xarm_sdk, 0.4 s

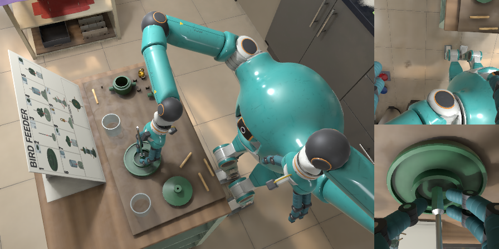R 530 -41 51, 45 8 -89, -18 98 0, 22, tips 0 -20 145, 12 19 147, -12 19 146. L 262 264 315, 0 0 -100, 0 -100 0, 126, tips 0 75 145, 12 -74 147, -12 -74 147. Base. Camera 597 357 1019, -23 -41 -88, -93 37 7
right.set_servo_cartesian([529.6, -41.1, 51.4, 179.9, 27.0, -169.7])
right.set_gripper_position(151)
right.move_thumb(0.0, -20.1, 145.4)
right.move_index(11.5, 19.4, 146.6)
right.move_middle(-11.5, 19.3, 146.2)
left.set_servo_cartesian([261.7, 264.2, 314.5, 179.9, -0.1, 0.1])
left.set_gripper_position(850)
left.move_thumb(0.0, 75.1, 145.4)
left.move_index(11.5, -74.1, 146.5)
left.move_middle(-11.5, -74.1, 146.5)
base.move(0.0, 0.0, 0.0)

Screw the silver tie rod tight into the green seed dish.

right.set_servo_cartesian([532.3, -42.5, 52.0, 179.9, 26.9, -127.0])
right.set_gripper_position(150)
right.move_thumb(0.0, -19.7, 145.4)
right.move_index(11.5, 19.2, 146.7)
right.move_middle(-11.5, 18.5, 146.2)
left.set_servo_cartesian([261.9, 264.3, 314.3, 180.0, -0.1, 0.1])
